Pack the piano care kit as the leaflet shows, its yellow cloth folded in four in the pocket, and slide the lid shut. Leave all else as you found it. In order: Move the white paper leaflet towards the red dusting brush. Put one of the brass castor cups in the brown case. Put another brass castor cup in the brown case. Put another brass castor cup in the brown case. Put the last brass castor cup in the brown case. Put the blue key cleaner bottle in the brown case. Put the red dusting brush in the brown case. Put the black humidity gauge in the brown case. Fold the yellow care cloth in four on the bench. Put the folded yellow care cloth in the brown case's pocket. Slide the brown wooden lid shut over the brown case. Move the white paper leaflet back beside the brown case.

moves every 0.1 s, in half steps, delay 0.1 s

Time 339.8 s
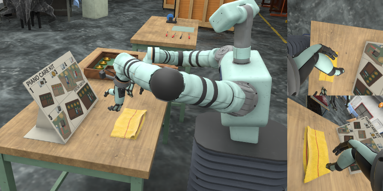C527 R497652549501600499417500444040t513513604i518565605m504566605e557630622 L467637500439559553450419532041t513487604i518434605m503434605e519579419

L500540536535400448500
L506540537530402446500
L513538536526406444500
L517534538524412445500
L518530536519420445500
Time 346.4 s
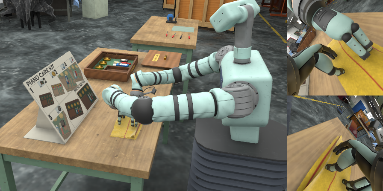C527 R500679530501600500482500402045t513510604i518568605m504568605e552648604 L480681534501600501482501402045t513489605i518432605m504432605e506617450

hold
Ri500499501
Rt501500501 L503502499t501502499m500498500
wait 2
R503504499m499501501 Lm499498501
L503502499497500501500t500501500
R502504501t500503499i500494499m500495500 Lt500495500i500505500m500504500
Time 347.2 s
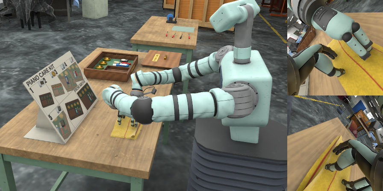C527 R500679530501600500482500402045t513510605i518568606m503568605e552648604 L480681534501600501482502402046t513490604i518432605m503432605e506618450

Rm500495500
Rt500504500m500495500 Lt499494500i500505500m500505500
Rt500505500i500495500m500495500 L501504498i500505500m500504500
R502502501m500495500 Lt500496500i500505500m500504500
Rt500505500i500496500m500495500 Li500505500m500504500
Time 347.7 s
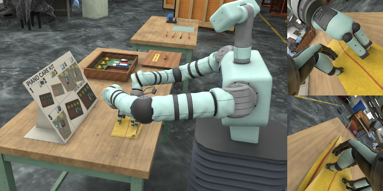C527 R500679530501600500482500402036t512513605i518561605m503562605e552648604 L480681534501600501482501402036t513485604i518436605m503437605e506617451

Rt500505500i500495500m500495500 Lt500497500i500505500m500504500
Rt500505500i500495500m500495500 Lt500497500i500505500m500504500
Rt500506500i500495500m500495500 Lt500497500i500505500m500504500
R500504500t500507500i500495500m500495500 Lt500496500i500505500m500504501
Ri500495500m500495500 L501504498500500500500i500505500m500504501
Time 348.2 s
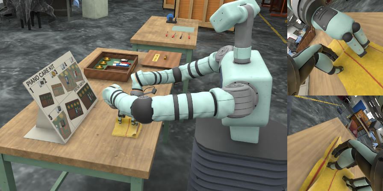C527 R500679530501600500482500402025t512518605i518555605m503555605e552648604 L480681534501600501482501402026t513481604i518442605m504443605e506617451

Rt500507500i500495500m500495500 Lt500496500i500505500m500504500
R501502498t500507500i500494500m500495500 Li500505500m500505500
Rt501508500i500494500m500495500 Lt499496500i500505500m500505500
Rt501508500i500494500m500494500 Lt499496500i500506500m500504500
Rt501509499i500493499m500494500 Lt499496500i500506500m500505500
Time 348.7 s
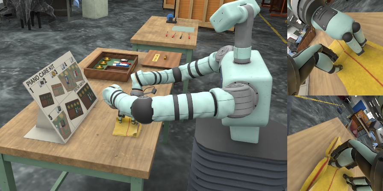C527 R500679530501600500482500402011t512525606i518549606m503548606e552648604 L480681534501600501482501402015t513477604i518449606m504450605e506617451

Rt501510499i500492499m500494500 Lt500496500i500506500m500505500
Rt501504499i500492499m500494500 L502502496t500495500i500507499m500504500
Ri500494498m500494499 L502504496t500495500i500507499m500505500
Rt501509498i499496499m501497498 Lt500495500i500506499m500505500
Rt501514496i499496498m501497497 Lt500494500i500506499m500505500
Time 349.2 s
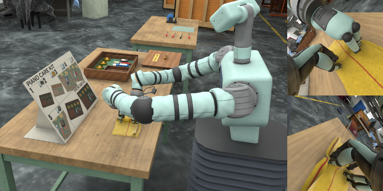C527 R500679530501600500482500402002t512527606i518540605m503541606e552648604 L480681534501600501482501402004t513472605i518456606m504456605e506617450

Rt502518495i499494498m501496497 Lt500493499i500506498m500505499
Lt500493498m500502499
L501504498t500488496i499508497m500504498
Lt501485495i498509496m500505497
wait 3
R502498501 L502496501
